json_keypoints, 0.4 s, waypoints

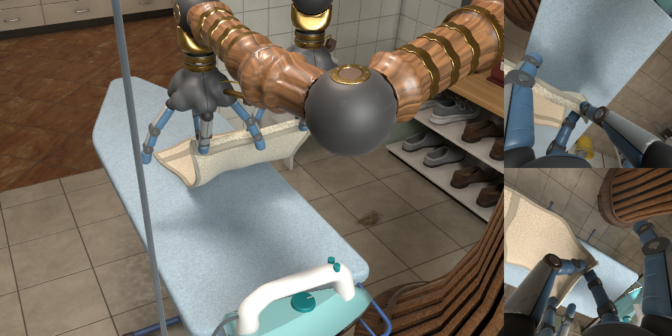R 464 189 1059, 0 0 -100, -53 85 0, 0, tips 0 -19 176, 115 0 177, -1 0 177, -116 0 177. L 628 353 1054, 0 0 -100, -53 85 0, 0, tips 0 -9 174, 116 0 177, 1 -29 176, -115 0 177. Camera 243 1227 1629, 26 -80 -54, -95 -31 1
{"right": {"points": [463.5, 189.7, 1179.2, 469.3, 180.9, 1059.3, 458.6, 197.9, 1059.2], "thumb": [0.0, -19.4, 176.1], "index": [115.4, 0.0, 176.8], "middle": [-0.6, 0.3, 177.2], "ring": [-115.6, -0.1, 177.1]}, "left": {"points": [628.3, 353.2, 1173.8, 623.1, 361.4, 1053.8, 633.8, 344.3, 1053.9], "thumb": [0.0, -9.2, 173.8], "index": [115.6, 0.0, 177.2], "middle": [1.2, -29.0, 175.7], "ring": [-115.1, 0.0, 177.1]}}

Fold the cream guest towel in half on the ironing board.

{"right": {"points": [464.4, 187.1, 1178.0, 469.9, 178.9, 1058.0, 459.2, 195.8, 1058.0], "thumb": [0.0, -0.3, 164.0], "index": [116.1, 0.0, 176.7], "middle": [0.4, -31.4, 150.8], "ring": [-116.3, 0.0, 176.6]}, "left": {"points": [630.4, 351.8, 1173.3, 624.7, 360.5, 1053.4, 635.4, 343.6, 1053.3], "thumb": [0.0, -24.0, 163.0], "index": [116.0, 0.0, 176.4], "middle": [-0.1, -1.3, 159.8], "ring": [-116.0, 0.0, 176.9]}}
